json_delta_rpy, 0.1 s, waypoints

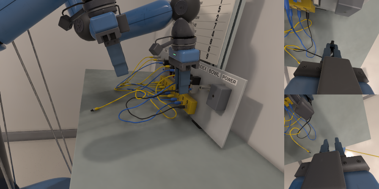R 372 -77 255, 38 4 -93, 9 -100 0, 23. L 553 6 193, 19 5 -98, 24 -97 0, 13. Base. Camera 405 -489 362, 5 92 -38, 99 -1 12

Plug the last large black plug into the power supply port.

{"right": {"position": {"x": 1.2, "y": 0.4, "z": 0.1}, "rotation": {"roll": 0.0, "pitch": 0.3, "yaw": 0.0}}, "left": {"position": {"x": 51.4, "y": -4.5, "z": 1.9}, "rotation": {"roll": -0.1, "pitch": -0.1, "yaw": 0.0}, "grip": 0.00}, "base": {"forward": 0.0, "left": -0.1, "turn_left": 0.0}}
